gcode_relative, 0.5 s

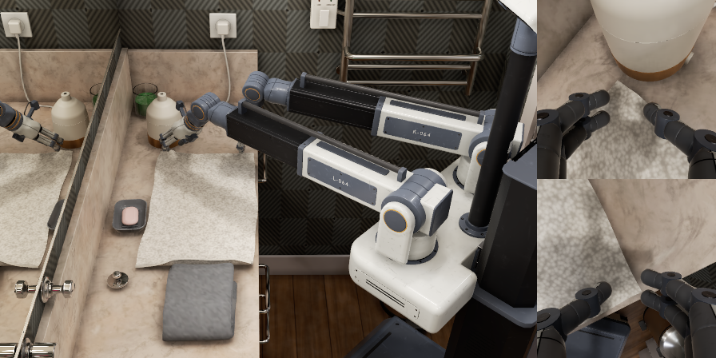R 686 92 56, 26 -7 -96, 40 -90 17, 28, tips 0 -23 145, 12 22 146, -12 22 146. L 834 243 57, 60 3 -80, -21 -96 -20, 32, tips 0 25 145, 12 -24 147, -12 -24 147. Camera -540 1280 1308, 53 -56 -63, -72 -70 1

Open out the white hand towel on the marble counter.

T1 G91 G1 X-15.1 Y-9.6 Z6.8 A2.5 B2.0 C19.8 S28.0
T2 G91 G1 X-2.7 Y6.0 Z4.8 A-1.5 B1.0 C19.0 S32.1
